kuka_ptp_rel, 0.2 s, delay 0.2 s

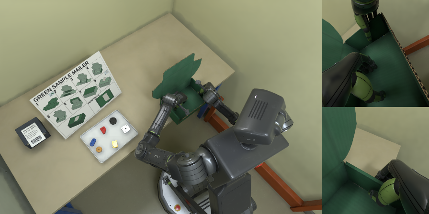R joints 8 12 -28 116 -27 -99 98, 453 -192 34, 40 14 -91, 35 -94 1, 4, tips 15 28 123, 20 49 125, 3 46 125, -13 47 121, -28 49 109. L joints 35 19 -53 98 49 -67 -15, 426 -27 17, 1 -1 -100, -35 94 -1, 59, tips 14 -8 124, 21 -83 125, 4 -81 125, -12 -84 121, -28 -86 109. Torso joints 438. Base. Camera -31 475 1280, 35 -28 -89, -48 -87 8

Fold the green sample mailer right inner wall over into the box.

R: PTP_REL {A1 -0.06, A2 0.02, A3 -0.02, A4 0.10, A5 -0.03, A6 -0.02, A7 0.01}
R: GRIP(0.0)
L: PTP_REL {A1 0.72, A2 0.02, A3 0.29, A4 1.29, A5 0.20, A6 -1.43, A7 1.02}
L: GRIP(60.7)
L: SET_thumb({thumb_x -0.3, thumb_y -1.0, thumb_z 0.1})
L: SET_middle({middle_x 0.0, middle_y -1.1, middle_z 0.1})
